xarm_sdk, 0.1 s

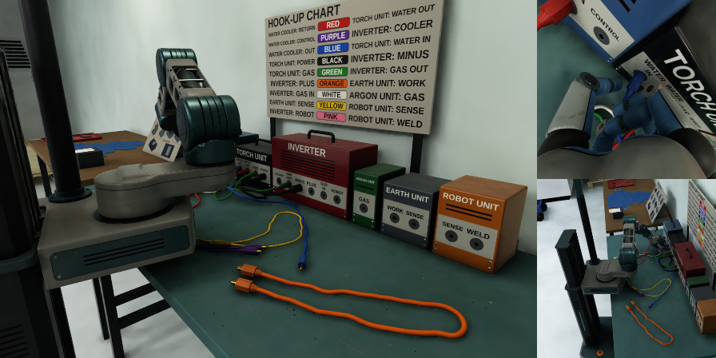R 458 462 53, 66 13 -74, 19 -98 0, 26, tips 0 -22 158, -14 0 128, 0 22 157, 23 0 96. Base. Camera -10 -726 391, 45 85 -28, 88 -47 -2
arm.set_servo_cartesian([457.6, 461.9, 52.8, 179.9, -42.1, 11.3])
arm.set_gripper_position(135)
arm.move_thumb(0.0, -22.4, 157.6)
arm.move_index(-13.8, 0.0, 127.7)
arm.move_middle(0.0, 22.2, 157.0)
arm.move_ring(23.3, 0.0, 96.4)
base.move(0.0, 0.0, 0.0)

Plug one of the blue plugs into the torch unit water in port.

arm.set_servo_cartesian([444.8, 449.8, 71.6, 179.9, -42.1, 12.3])
arm.set_gripper_position(136)
arm.move_thumb(0.0, -23.2, 157.6)
arm.move_index(-13.9, 0.0, 127.1)
arm.move_middle(0.0, 22.4, 157.1)
arm.move_ring(24.0, 0.0, 98.7)
